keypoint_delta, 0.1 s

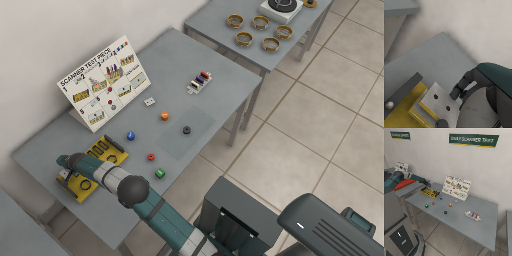R -486 1258 553, -2 100 1, -81 -2 59, 22, tips 17 21 106, 17 72 108, 6 45 63. Base. Camera 1301, 4 85 53, 100 -5 0

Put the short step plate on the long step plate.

R500503500488500509512500491t500503499i501496499m500500500 B500500500
